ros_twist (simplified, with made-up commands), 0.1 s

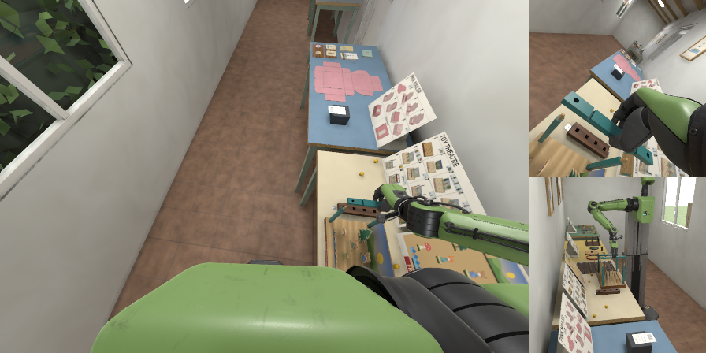R 370 -399 1094, 5 -17 -98, 99 -12 7, 17, tips 14 29 124, 24 60 126, 6 61 125, -10 43 56. Base. Camera 117 2 1685, 51 2 -86, 3 -100 0

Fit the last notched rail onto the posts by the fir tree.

twist: {linear: {x: 0.001, y: -0.003, z: -0.021}, angular: {x: 0.00, y: 0.00, z: 0.00}}
gripper: {position: 0.002}
thumb: {thumb_x: 0.000, thumb_y: 0.000, thumb_z: 0.000}
index: {index_x: 0.000, index_y: 0.000, index_z: 0.000}
middle: {middle_x: 0.000, middle_y: 0.000, middle_z: 0.000}
ring: {ring_x: 0.000, ring_y: 0.000, ring_z: 0.000}
cmd_vel: {linear: {x: 0.000, y: 0.000}, angular: {z: 0.00}}
